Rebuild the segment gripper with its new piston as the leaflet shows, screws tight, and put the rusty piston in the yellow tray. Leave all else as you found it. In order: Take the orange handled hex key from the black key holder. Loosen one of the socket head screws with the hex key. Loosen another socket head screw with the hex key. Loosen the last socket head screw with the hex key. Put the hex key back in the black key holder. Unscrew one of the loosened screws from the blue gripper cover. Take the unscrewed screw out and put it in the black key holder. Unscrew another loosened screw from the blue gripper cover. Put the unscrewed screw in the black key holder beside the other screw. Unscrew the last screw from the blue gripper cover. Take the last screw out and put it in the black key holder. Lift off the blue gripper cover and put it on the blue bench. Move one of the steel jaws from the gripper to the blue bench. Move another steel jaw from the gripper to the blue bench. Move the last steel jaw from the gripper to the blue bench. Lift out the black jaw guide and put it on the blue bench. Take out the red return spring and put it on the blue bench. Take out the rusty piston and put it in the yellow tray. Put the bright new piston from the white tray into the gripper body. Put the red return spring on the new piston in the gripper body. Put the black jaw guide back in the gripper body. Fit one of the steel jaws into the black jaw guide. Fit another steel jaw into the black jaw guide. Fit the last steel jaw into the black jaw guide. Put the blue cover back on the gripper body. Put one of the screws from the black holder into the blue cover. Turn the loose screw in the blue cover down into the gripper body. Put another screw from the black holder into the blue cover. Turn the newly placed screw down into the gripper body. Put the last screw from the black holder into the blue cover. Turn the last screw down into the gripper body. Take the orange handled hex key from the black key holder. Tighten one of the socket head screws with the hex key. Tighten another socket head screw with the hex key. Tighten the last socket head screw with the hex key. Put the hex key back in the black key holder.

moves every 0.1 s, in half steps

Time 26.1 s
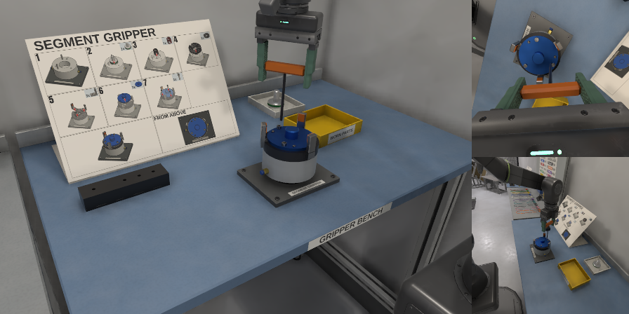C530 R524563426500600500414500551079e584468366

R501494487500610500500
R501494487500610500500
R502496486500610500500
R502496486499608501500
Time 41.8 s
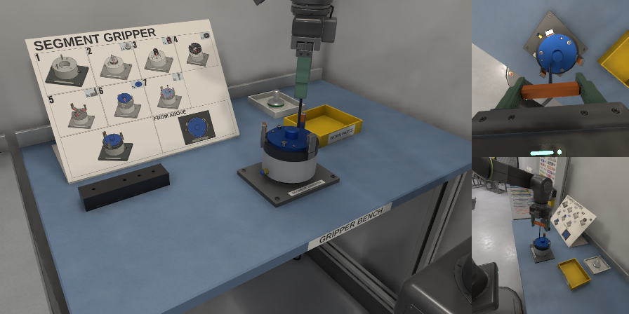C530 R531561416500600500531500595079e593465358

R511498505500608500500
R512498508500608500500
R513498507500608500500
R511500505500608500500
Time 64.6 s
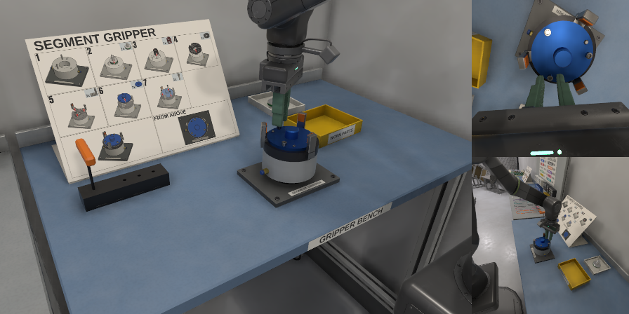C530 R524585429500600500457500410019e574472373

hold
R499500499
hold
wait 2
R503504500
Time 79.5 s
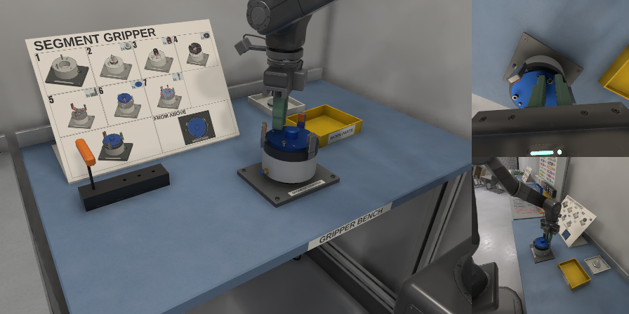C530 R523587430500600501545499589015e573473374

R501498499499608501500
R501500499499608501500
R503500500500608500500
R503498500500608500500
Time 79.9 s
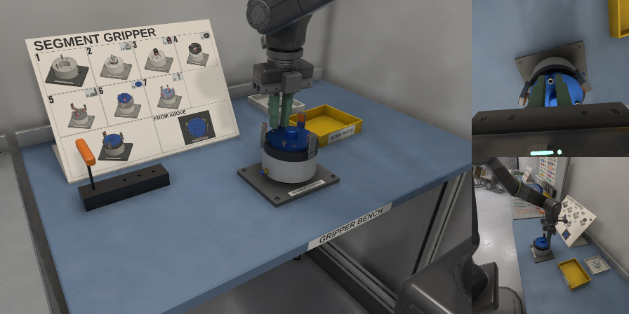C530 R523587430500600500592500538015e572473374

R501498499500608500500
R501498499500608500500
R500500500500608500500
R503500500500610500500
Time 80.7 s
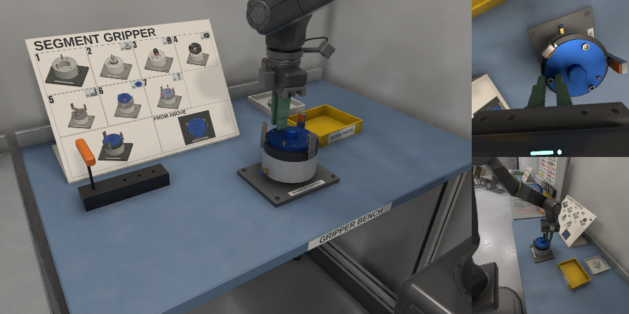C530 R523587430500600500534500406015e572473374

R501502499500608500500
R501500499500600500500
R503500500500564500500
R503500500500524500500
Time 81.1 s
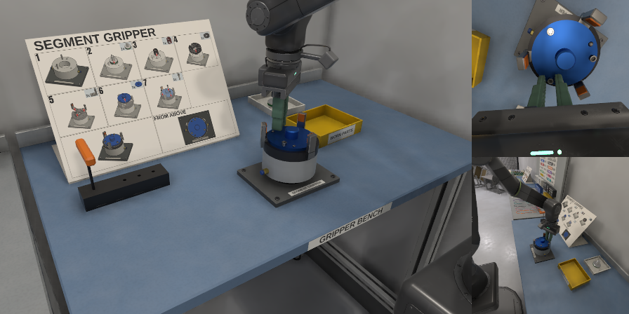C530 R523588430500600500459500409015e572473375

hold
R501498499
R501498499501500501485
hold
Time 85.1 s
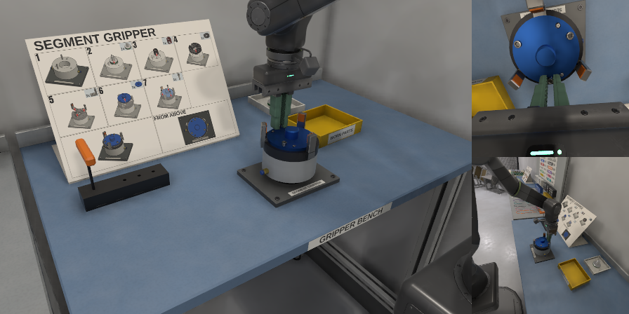C530 R523588430500600500412500452009e572473374

hold
R501498499500500500514
R501498499500500500506
hold
hold
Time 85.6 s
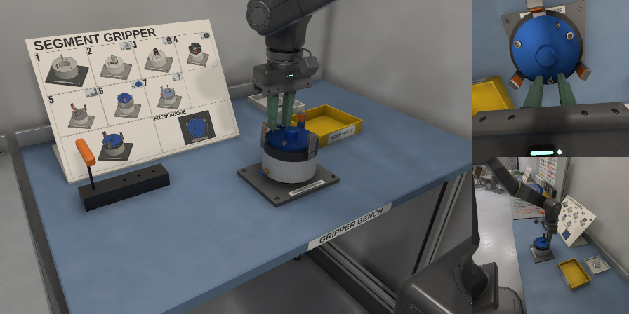C530 R523588430500600500412500452020e572473374

hold
hold
R503498500500524500500
R503496500500566500500
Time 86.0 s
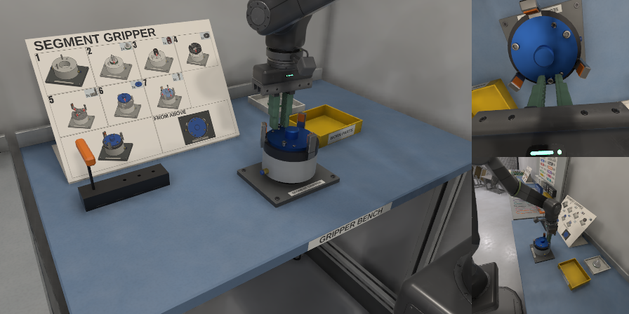C530 R523588430500600500407500464015e572473374

R501496499500598500500
R501496499500608500500
R501498499500608500500
R501500499500608500500
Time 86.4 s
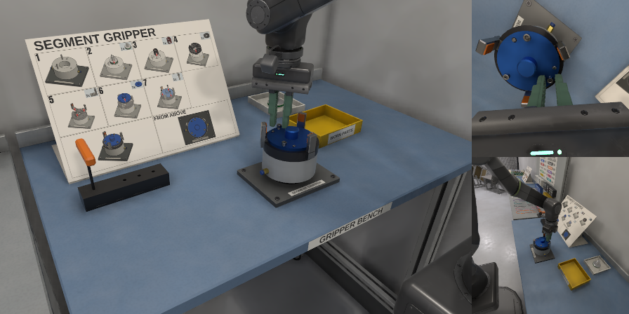C530 R523587430500600500409500541015e572473374

R501500499500608500500
R500498500500608500500
R500498500501608501500
R501498499500608500500
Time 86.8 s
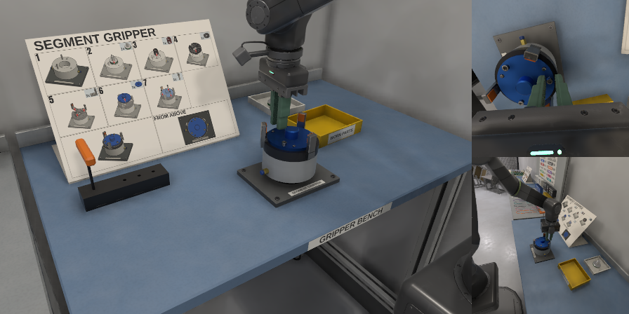C530 R523587430500600500467500594015e572473374

R503498497500610500500
R503498500500610500500
R503498500500608500500
R501498499500608500500
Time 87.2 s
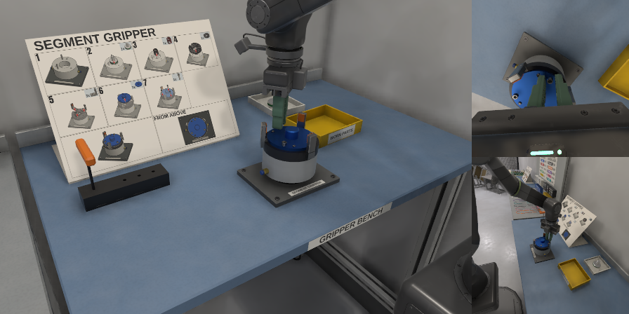C530 R523587430500600500545500589015e573473374

R501500499500608500500
R501500499500608500500
R501500499500608500500
R503498497501608501500
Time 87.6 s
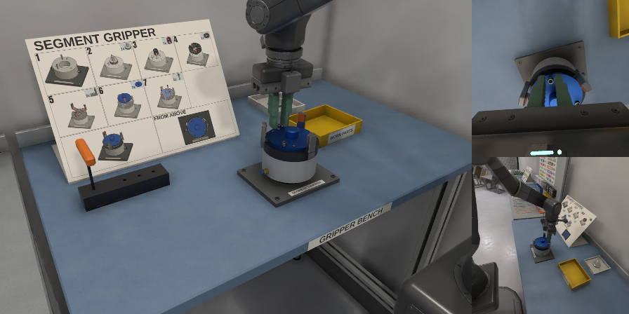C530 R523587430501600500596499529015e572473374

R503498497501608501500
R501496499500608500500
R501498499500608500500
R501500499500610500500
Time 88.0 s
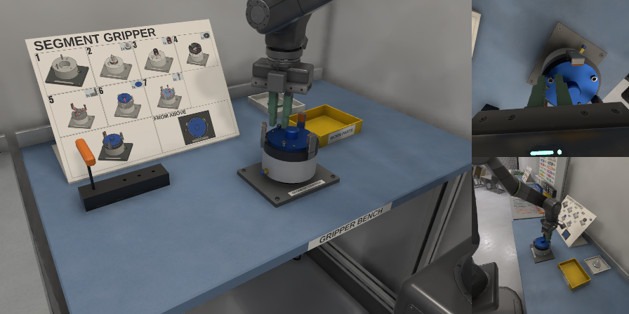C530 R523587430501600500587500451015e573473374

R501498499501610501500
R501498501501608501500
R503500500499608501500
R501502499499608501500
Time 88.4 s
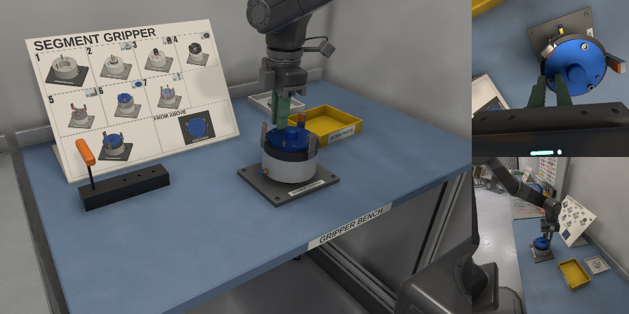C530 R523587430500600500534500406015e573473374

R501502499500608500500
R501502499500608500500
R503500500500584500500
R503498500500542500500
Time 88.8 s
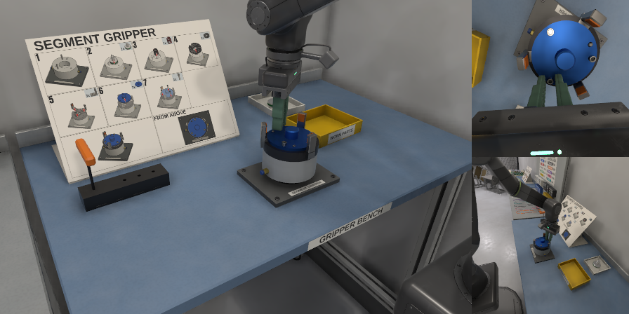C530 R523588430500600499462499408015e572473375

hold
hold
R501498499501500501485
hold
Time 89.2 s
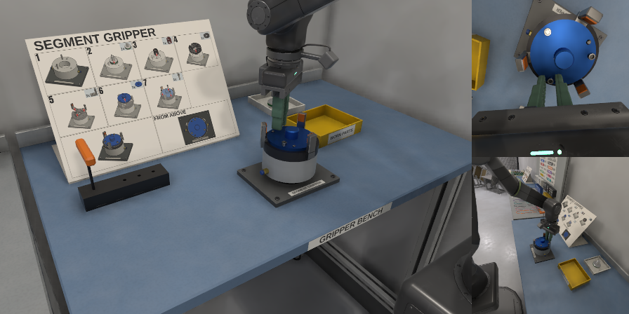C530 R523588430499600500457500410015e573473374

hold
R501500499
hold
hold
R501500499500492500500
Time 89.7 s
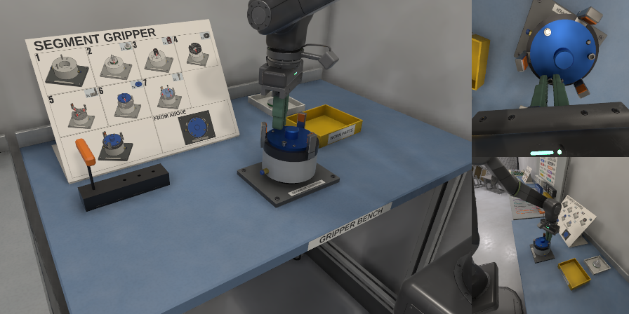C530 R523588430499600500457500410008e573473374

R501500499500454500500
R501498499501414499500
R501498499501396499500
R501498499500392500500
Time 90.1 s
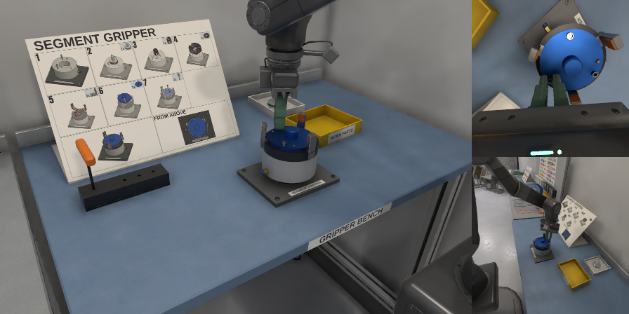C530 R523587430500600501508501400008e572473374

R501498499500392500500
R501498499500392500500
R501496499500392500500
R501496499500392500500
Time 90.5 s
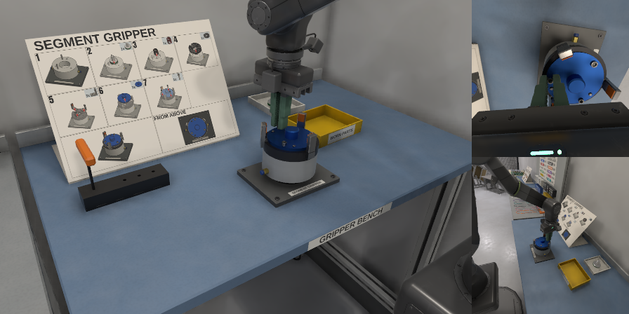C530 R523587430500600500578500437008e573473374

R503496500500392500500
R501496501500392500500
R500496500500390500500
R500496500501390499500
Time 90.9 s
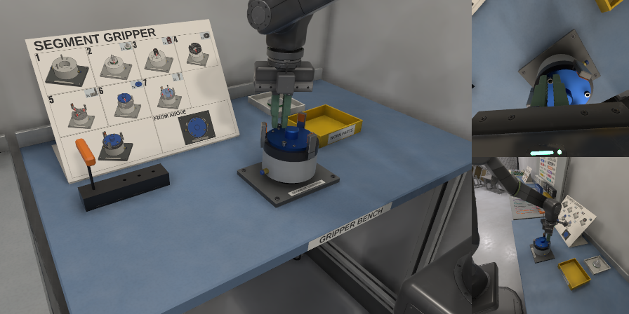C530 R523587430500600500599500513008e573473374

R500496500501392499500
R499496501500392500500
R499496501500392500500
R499496501501392501500
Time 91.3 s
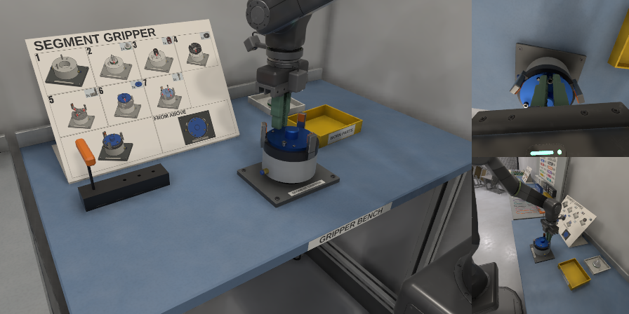C530 R523587430501600500560500580008e572473374

R500496500501392501500
R499496499501392501500
R499496499500390500500
R499496499500390500500
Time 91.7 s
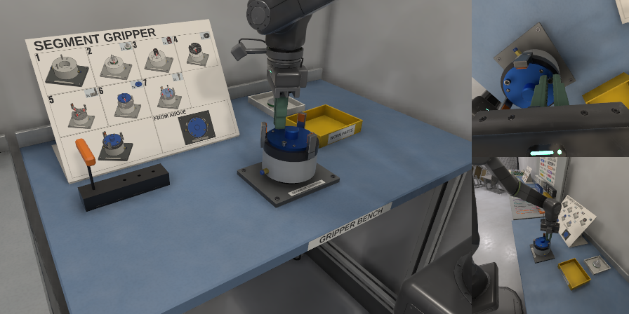C530 R523587430500600500483500599008e572473374

R500498500500392500500
R500498500499392501500
R501498499499392501500
R501498499501392501500
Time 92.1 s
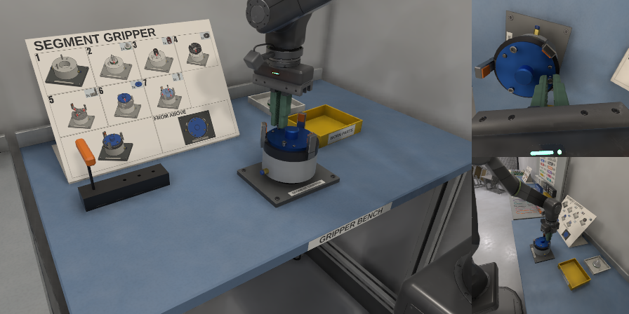C530 R523587430500600500417500556008e572473374

R501498499501392501500
R501500499500392500500
R501500499500392500500
R501498499500398500500
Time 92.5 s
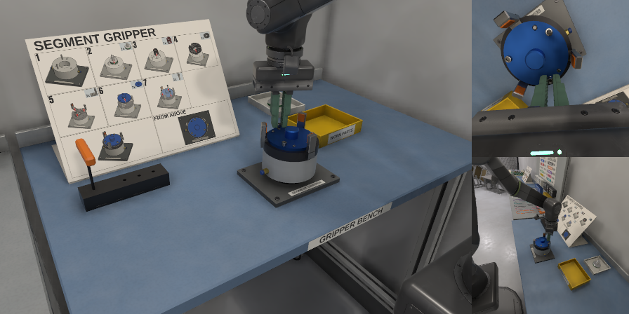C530 R523587430500600500401500489008e573473374

R501492499500436500500
R501486499500476500500
R503478500
R503474500
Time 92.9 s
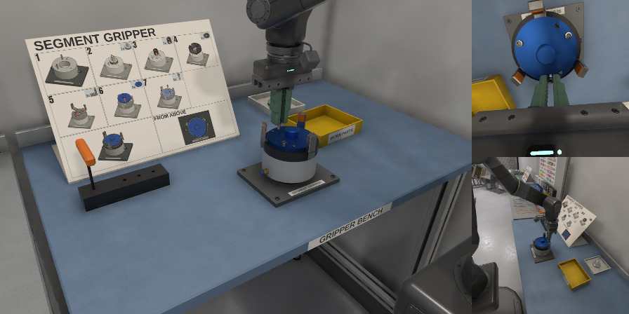C530 R523584430500600500412500452008e574472373

R503470500
R503470500
R503476500
R501486499
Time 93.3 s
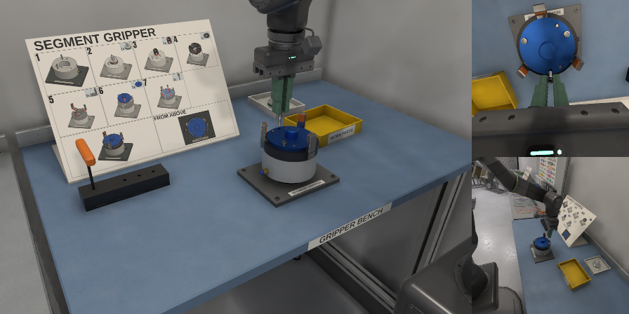C530 R524579430500600500412500452008e576471372

R501492499
hold
R501498499
hold
R500496497500502500500
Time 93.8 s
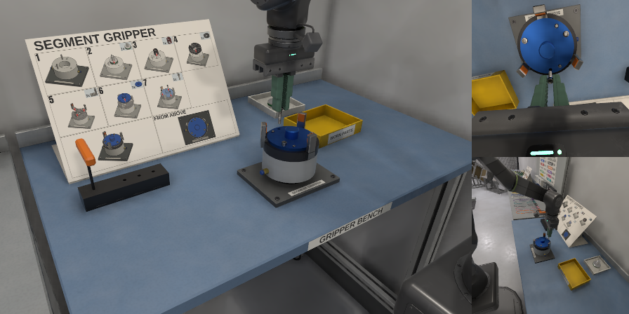C530 R523578430500600500412500452008e577471371

R493482496500510500500
R481466493500520500500
R454462487500530500500
R430468481500538500500
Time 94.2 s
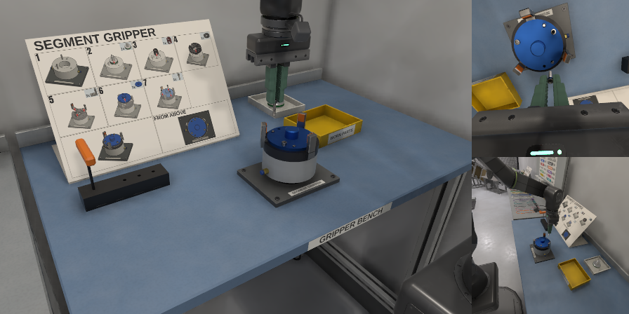C530 R518572428500600500407500465008e576471370

R412484474500544500500
R407496470500548500500
R404506470500550503500
R404512470500550503500
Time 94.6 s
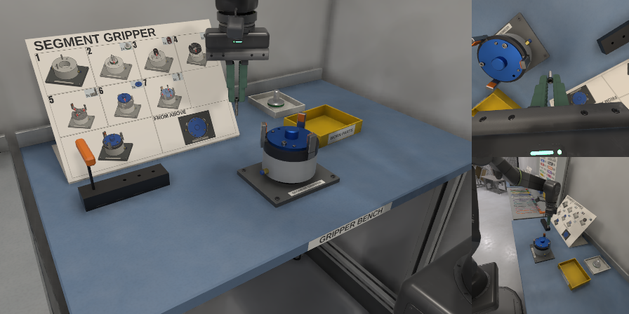C530 R501571423501600500400501494008e565475370

R404516470499550501500
R403520471500550500500
R404526473501550501500
R406530471500548503500
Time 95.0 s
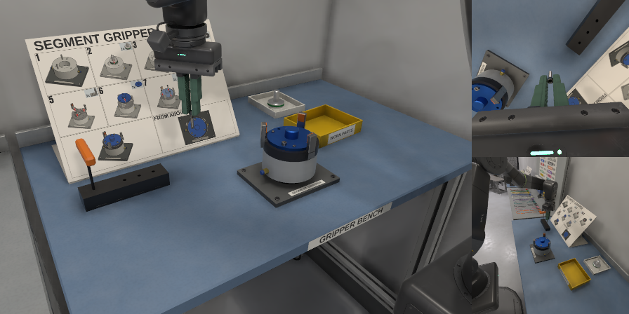C530 R477576416501600500406500535008e550483371

R409532471500548503500
R410536473500550500500
R410544473500550500500
R414550474500548503500
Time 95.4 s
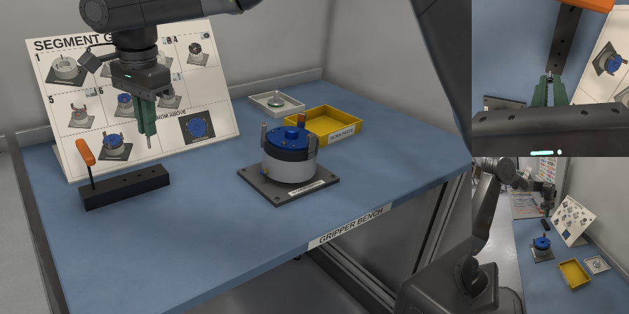C530 R457584410501600500425500567008e535495370

R433552481500544503500
R454552487500536503500
R479544493499522501500
R497532497500510500500
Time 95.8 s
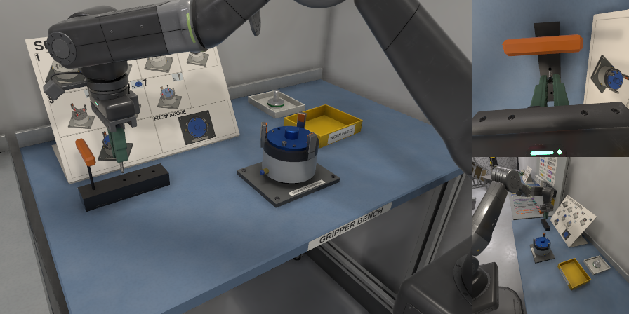C530 R446595407500600500445500584008e525506370

R503516500
hold
hold
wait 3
R506496500
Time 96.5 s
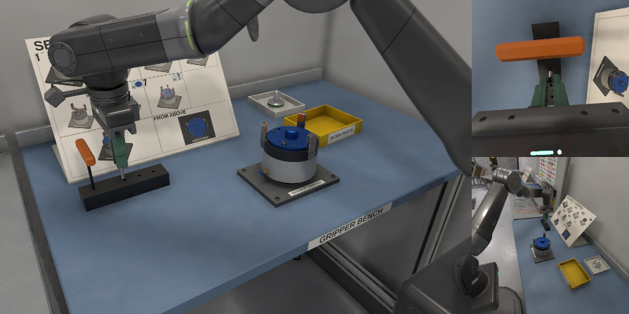C530 R446598407500600500446500584008e524506370

hold
hold
hold
R503502500
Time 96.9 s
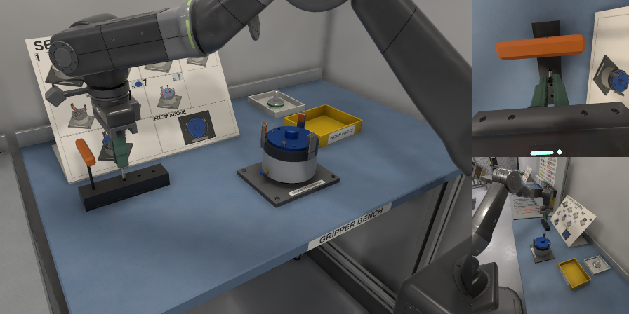C530 R446597407500600500446500584008e525506370

R504508501
R504510501
R503508500
R501504499
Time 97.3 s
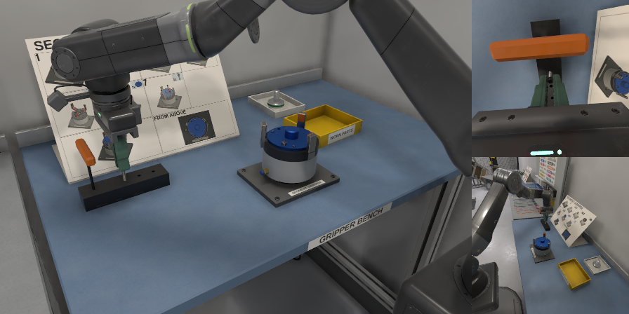C530 R446600407500600500446500584008e524507370

hold
hold
hold
R503510500
R501520501
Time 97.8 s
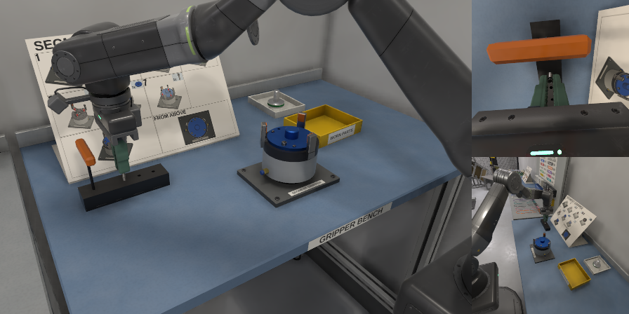C530 R446602407500600500446500584008e524507370

R500522500
R501516499
R501508499
hold
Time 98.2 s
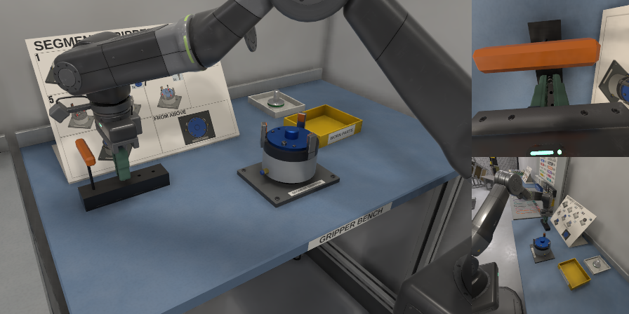C530 R446605407500600500446500584008e523509371

hold
R503498500499500501515
R503498500500500503511
hold
hold
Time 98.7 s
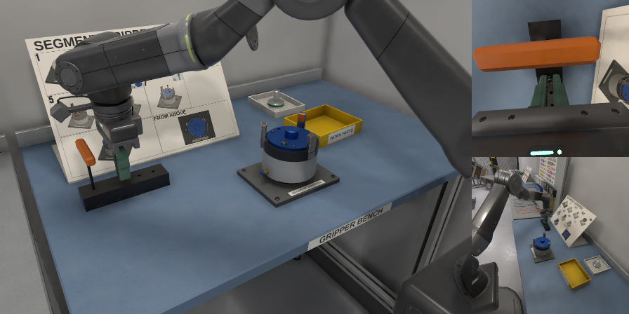C530 R446605407499600500446500584008e523508371

hold
hold
R503494500500502500500
R506478500500512500500
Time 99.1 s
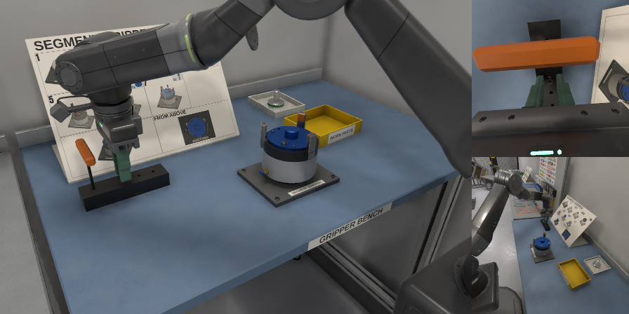C530 R446604407499600500447500585019e523508371

R511462500500528500500
R528452502500556500500
R547450503500584500500
R564454503500598500500
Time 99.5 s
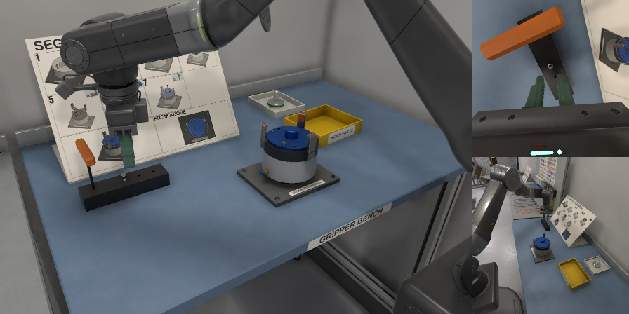C530 R450597408500600500475499597019e529501370

R571460504500604500500
R572464502500606500500
R574468501499604499500
R576472501499604499500
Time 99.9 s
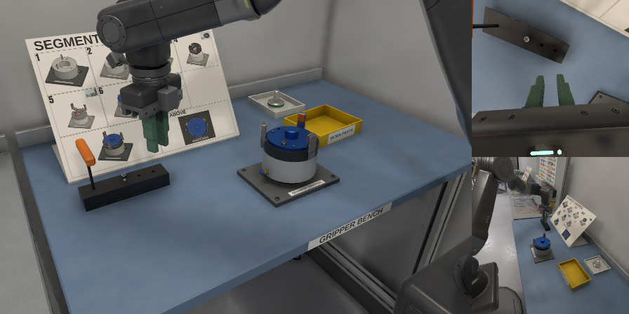C530 R464589408500600501549500587019e540490369

R578472502500606500500
R579474504500606500500
R579476504500604500500
R579478504500604500500
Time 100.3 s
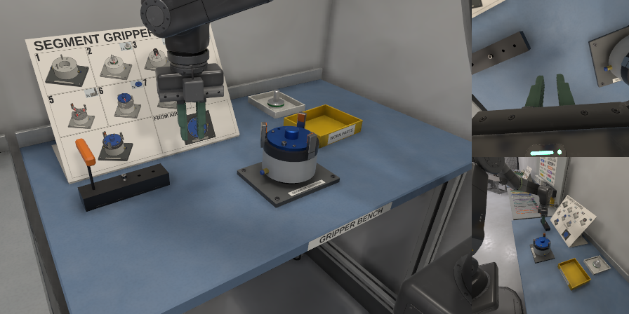C530 R483583409500600500598500518019e553481368

R579478504500606500500
R579478504500606500500
R579480504500606500500
R581484505500604500500
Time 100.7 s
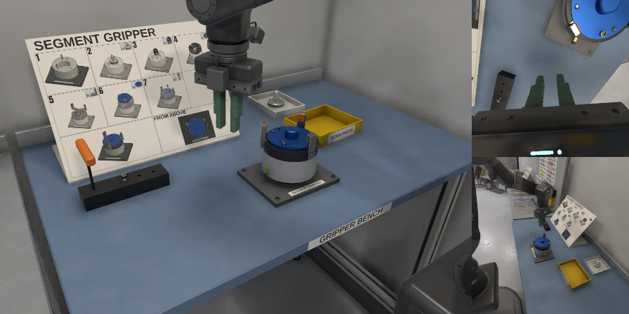C530 R497579410500600500587500451019e566474366

R579488506500604500500
R579496506500606500500
R578504505500604500500
R571514504500598500500
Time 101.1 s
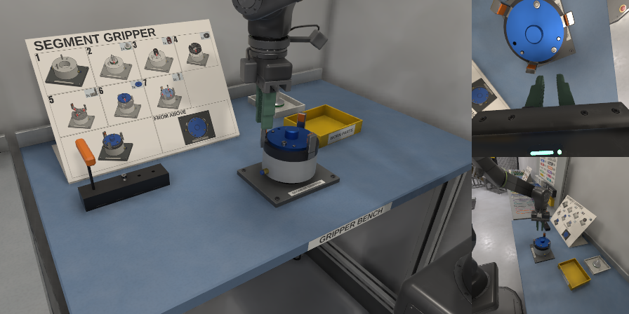C530 R516578412500600500518500402019e578469364

R559522501499586499500
R535530500499560499500
R513532501500534500500
R503522500500514500500
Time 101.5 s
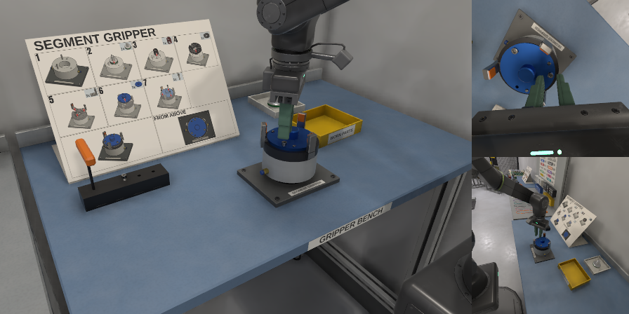C530 R524584412500600500471500404019e579469364

hold
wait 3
R501500499
hold
R500500500
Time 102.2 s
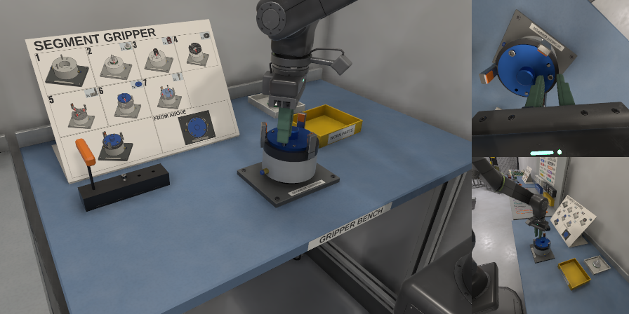C530 R524585412500600500470500405019e579469365

R500500500
hold
hold
R501504499
R503508497
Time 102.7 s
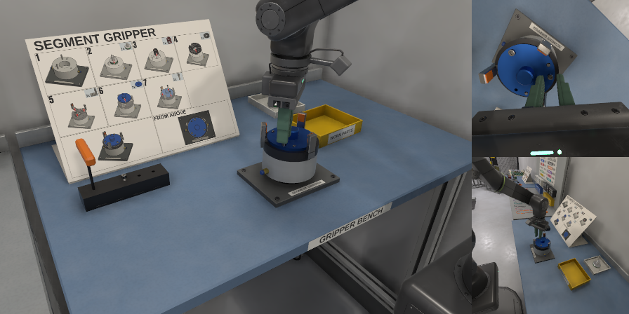C530 R524586412500600500470500405019e578469365

R503510497
R501510499
R503506500
R503502500
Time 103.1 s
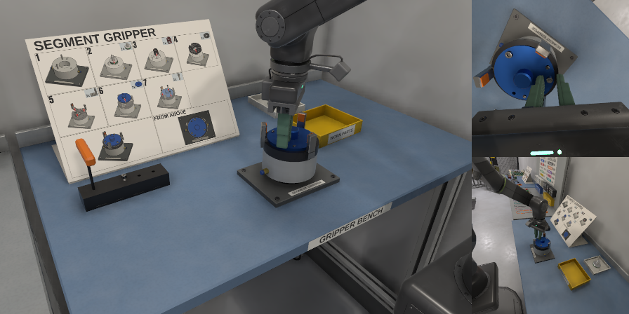C530 R524588412500600500470500405019e577470365

hold
hold
R501498499500500500481
hold
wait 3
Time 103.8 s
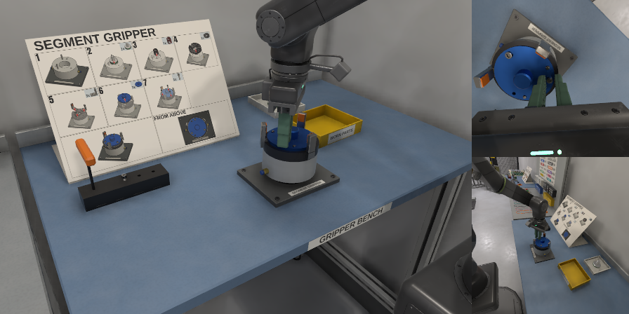C530 R524588412500600500470500405008e577470365

hold
hold
hold
R501500499500476500500
R501498499500434500500
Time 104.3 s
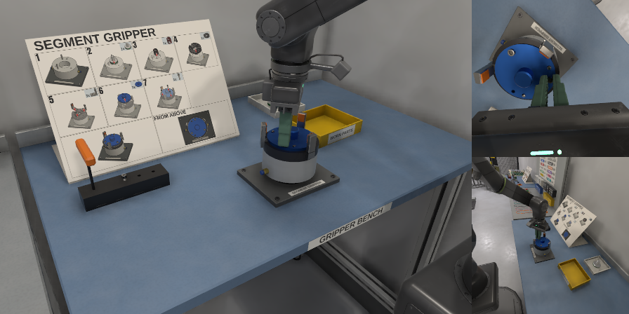C530 R524588412500600500483500401008e577470365

R501498499500404500500
R501500499500394500500
R501500499500392500500
R501500499500390500500
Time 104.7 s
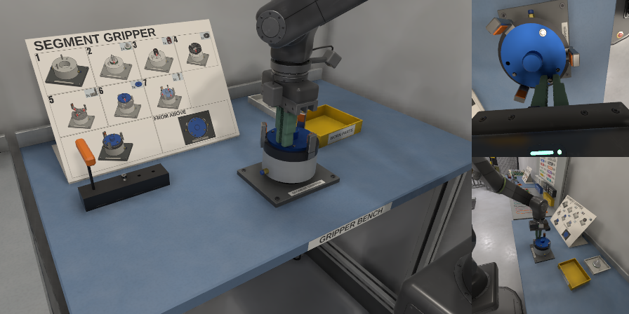C530 R524588412500600500549500413008e577470365

R501500499500390500500
R501500499500392500500
R501498499500392500500
R500500500500392500500
